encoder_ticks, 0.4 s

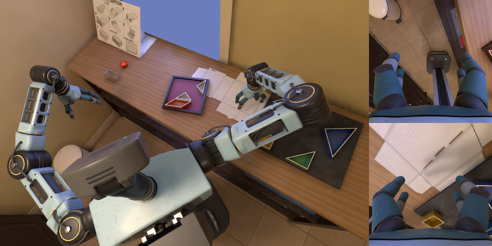R joints 30 124 -64 113 -69 54 -86, 263 -549 86, 0 1 -100, -24 -97 -1, 96, tips 19 -56 131, 19 56 131, -19 56 131, -19 -56 131. L joints 97 25 -76 67 -91 109 -47, 559 149 269, 0 0 -100, 0 -100 0, 112, tips 19 66 131, 19 -66 131, -19 -66 131, -19 66 131. Torso joints 687. Base. Camera -87 -140 963, 43 -8 -90, -47 -87 -15
2390,3458,1321,3329,1259,2666,1065,96,19,-56,131,19,56,131,-19,56,131,-19,-56,131,3152,2331,1188,2813,1016,3283,1514,112,19,66,131,19,-66,131,-19,-66,131,-19,66,131,687,0,0,2048

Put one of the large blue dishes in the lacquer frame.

2441,3521,1155,3219,1365,2640,986,96,19,-57,131,19,56,131,-19,57,131,-19,-57,131,3153,2331,1188,2813,1016,3283,1514,112,19,66,131,19,-66,131,-19,-66,131,-19,66,131,687,0,0,2048
